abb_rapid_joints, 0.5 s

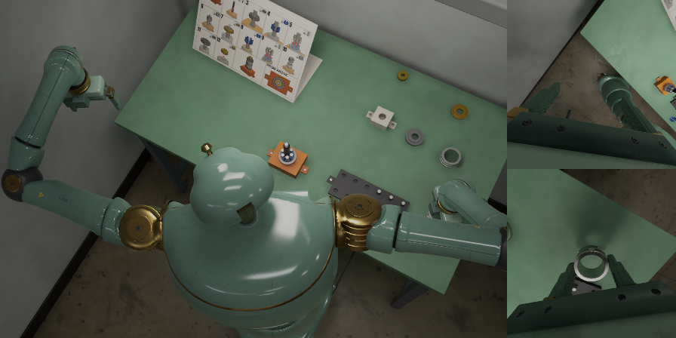R joints 66 108 -115 118 83 -50 -69, 154 -517 921, 0 0 -100, -99 -15 0, 57. L joints 107 74 -82 103 154 -141 86, 393 419 1251, 0 0 -100, 0 -100 0, 110. Torso joints 446. Base. Camera -265 -117 2548, 34 8 -94, 0 -100 -9
T_ROB_R: MoveAbsJ [66.1,108.3,-114.6,118.3,82.7,-49.6,-68.5], vmax, fine, tool0;
T_ROB_R: g_MoveTo 57.4;
T_ROB_L: MoveAbsJ [107.1,74.0,-82.5,103.2,153.9,-141.3,86.0], vmax, fine, tool0;
T_ROB_L: g_MoveTo 110.0;
Set_torso [446.0];
Set_base [0.0,0.0,0.0];

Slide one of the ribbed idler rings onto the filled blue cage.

T_ROB_R: MoveAbsJ [67.2,91.7,-105.3,126.1,82.2,-67.3,-38.2], vmax, fine, tool0;
T_ROB_R: g_MoveTo 47.3;
T_ROB_L: MoveAbsJ [107.0,74.0,-82.5,103.2,153.9,-141.2,85.9], vmax, fine, tool0;
Set_base [0.1,0.1,0.0];
